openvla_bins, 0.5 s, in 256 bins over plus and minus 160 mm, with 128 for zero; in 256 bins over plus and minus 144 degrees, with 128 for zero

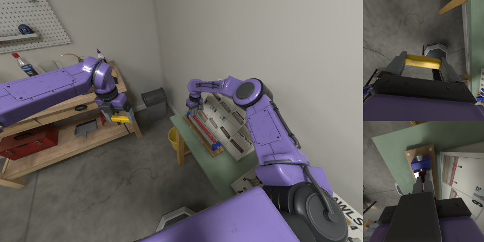R 79 -52 836, 0 65 76, 88 -35 31, 8. L -259 -10 539, -1 65 76, 100 7 -5, 83. Base. Camera 691, 0 -65 -76

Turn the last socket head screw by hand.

128 128 128 128 165 171 1 128 128 128 128 128 128 199 128 128 128
